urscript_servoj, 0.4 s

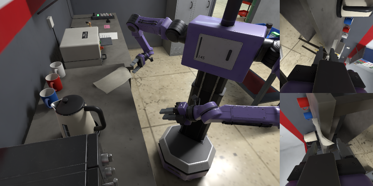R joints 158 87 -101 99 145 -137 -42, 75 -548 899, 96 -9 -27, -27 2 -96, 67. L joints 75 35 85 103 100 29 -135, 468 -93 1015, 7 -86 -50, 4 -50 86, 24. Torso joints 836. Camera 977 100 1613, -63 -41 -66, -55 84 0
servoj([2.7526, 1.5267, -1.7575, 1.7227, 2.5238, -2.3904, -0.7312]) # right
rq_move(74) # right
servoj([1.3107, 0.6036, 1.4922, 1.8013, 1.7382, 0.5010, -2.3506]) # left
rq_move(190) # left
set_torso([0.836])

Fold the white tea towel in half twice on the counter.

servoj([2.6730, 1.4087, -1.5610, 1.8280, 2.4124, -2.1899, -0.8587]) # right
servoj([1.3143, 0.6046, 1.4926, 1.8038, 1.7376, 0.5025, -2.3475]) # left
set_torso([0.835])
